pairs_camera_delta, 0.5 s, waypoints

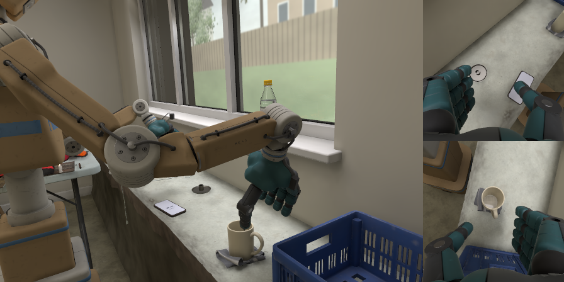R 135 187 795, -8 86 51, 73 -30 61, 95, tips 0 -62 181, 43 59 184, 14 59 184, -14 59 184, -43 59 184. L -167 63 1348, 60 80 0, -28 21 -94, 96, tips 0 62 181, 43 -59 184, 14 -59 184, -14 -59 184, -43 -59 184. Camera 547, -6 -97 -22

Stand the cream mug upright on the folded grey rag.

done
